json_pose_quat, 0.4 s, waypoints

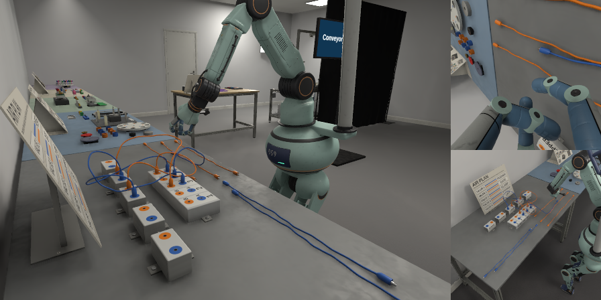R 453 -210 130, 20 -68 -70, 40 71 -58, 26, tips 0 29 102, 15 8 146, -15 9 146. Base. Camera 904 837 390, -53 -80 -30, -83 55 1
{"arm": {"position": [0.453, -0.210, 0.130], "rotation": [0.169, 0.157, 0.909, -0.347], "gripper": 0.026, "thumb": [0.000, 0.029, 0.102], "index": [0.015, 0.008, 0.146], "middle": [-0.015, 0.009, 0.146]}, "base": [0.000, 0.000, 0.000]}

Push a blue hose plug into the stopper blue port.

{"arm": {"position": [0.447, -0.233, 0.054], "rotation": [0.017, -0.036, 0.934, -0.355]}}
